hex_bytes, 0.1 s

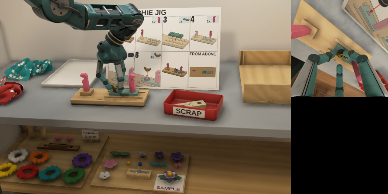R -133 481 1112, -1 100 0, 100 1 -6, 34, tips 0 -20 154, 18 10 156, -30 17 153. Camera 541, -3 43 90, 100 6 0

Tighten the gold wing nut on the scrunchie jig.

7FB7F57FF7FD8017C8C788007C981581381080E800800800
